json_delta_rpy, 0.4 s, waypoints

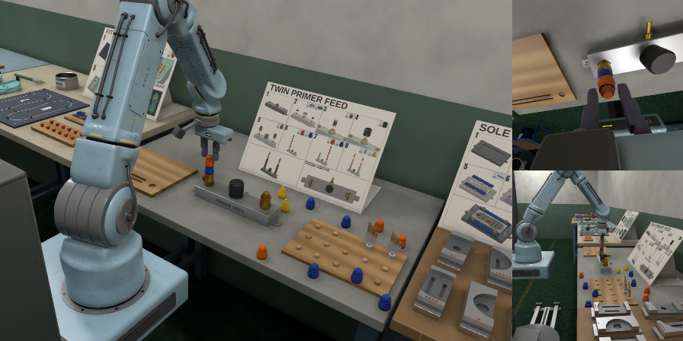R 504 106 134, 1 0 -100, -1 -100 0, 27. Base. Camera -342 -562 662, 76 45 -47, 54 -84 7

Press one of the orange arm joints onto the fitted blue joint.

{"arm": {"position": {"x": 0.5, "y": -2.7, "z": 0.0}}, "base": {"forward": 0.0, "left": -0.1, "turn_left": 0.0}}
